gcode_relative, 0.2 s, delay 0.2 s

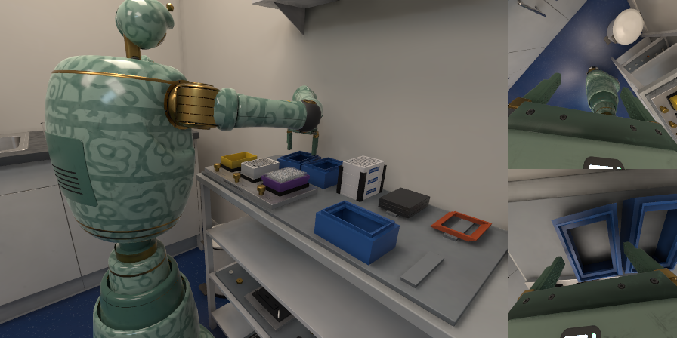R 596 -303 107, 0 -1 -100, -21 -98 1, 110. L 380 345 219, 0 0 -100, 29 -96 0, 110. Base. Camera -432 -717 400, 80 50 -33, 53 -85 1

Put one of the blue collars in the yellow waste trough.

T1 G91 G1 X-0.1 Y0.8 Z-13.6
